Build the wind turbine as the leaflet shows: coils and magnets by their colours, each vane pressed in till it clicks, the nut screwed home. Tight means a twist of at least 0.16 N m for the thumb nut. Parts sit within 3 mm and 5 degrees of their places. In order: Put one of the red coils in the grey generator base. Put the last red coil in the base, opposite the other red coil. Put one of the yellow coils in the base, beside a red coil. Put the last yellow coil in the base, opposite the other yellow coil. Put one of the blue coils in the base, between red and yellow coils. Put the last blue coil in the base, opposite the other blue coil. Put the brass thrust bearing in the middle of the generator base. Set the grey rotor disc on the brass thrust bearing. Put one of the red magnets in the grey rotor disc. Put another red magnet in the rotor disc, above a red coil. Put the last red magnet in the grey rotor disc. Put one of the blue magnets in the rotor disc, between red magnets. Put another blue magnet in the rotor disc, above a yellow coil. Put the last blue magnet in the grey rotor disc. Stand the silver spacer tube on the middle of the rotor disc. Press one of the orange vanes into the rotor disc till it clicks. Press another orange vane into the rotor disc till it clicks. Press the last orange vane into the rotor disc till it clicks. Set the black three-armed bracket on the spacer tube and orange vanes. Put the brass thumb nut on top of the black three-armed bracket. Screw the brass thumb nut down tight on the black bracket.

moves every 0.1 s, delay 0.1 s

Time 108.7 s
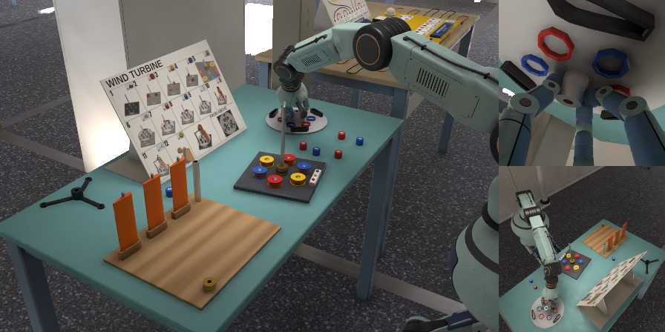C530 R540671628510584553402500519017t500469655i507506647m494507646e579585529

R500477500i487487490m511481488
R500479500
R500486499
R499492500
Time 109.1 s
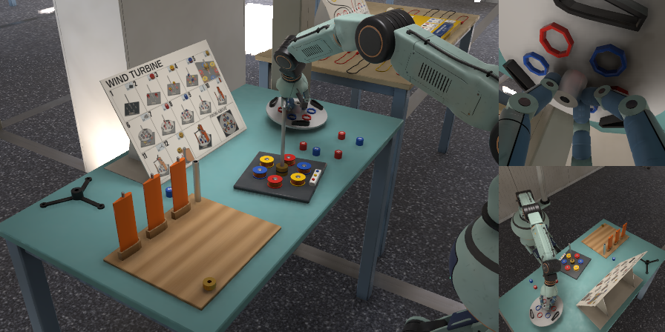C530 R540663628510584553402499519016t500466656i507503645m494502644e580580528

hold
hold
hold
hold
R501497498500500499500
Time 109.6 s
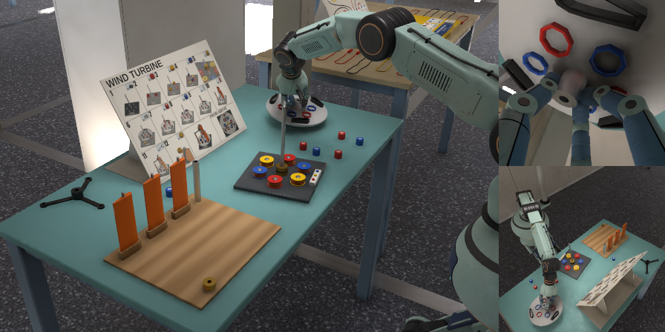C530 R539662628510584553402499519016t500466656i506503645m494502644e580579528

R501494497
R500488494498500498500
R500482492497500497500
R501475489497500497500
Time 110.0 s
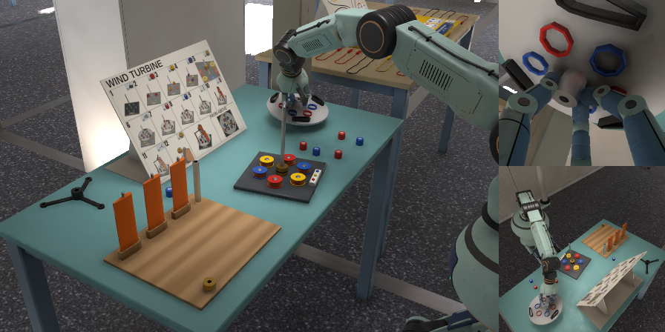C530 R540659627511585552402501519016t500466656i506503645m494502644e580578527

R501472486496500496500
R500468482495501495500
R500467480495500495500
R500467477496499496500
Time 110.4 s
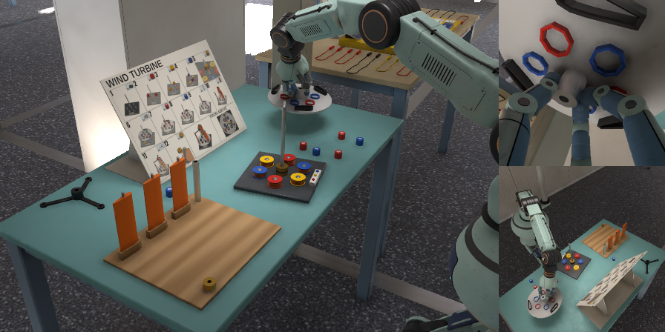C530 R540648621516587547402508519015t500466656i506503645m494502644e580571524

R499469474497499497500i497499499m503501500
R498472471498499498500i495499498m505501499
R497475469499498499500m506499498
R497476468500498500500i495495497m508493495
